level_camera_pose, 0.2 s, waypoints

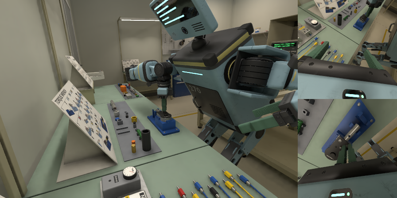R 66 284 759, -1 100 1, 26 -1 96, 7. L 254 173 351, -57 57 59, 72 0 69, 110. Base. Camera 368, -2 28 96, 100 6 0
R517571440499600501526499596007 L563543338443557559572500569110 B500500500

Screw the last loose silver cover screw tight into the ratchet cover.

R516571440499600501538499593000 L563543338443558558572500570110
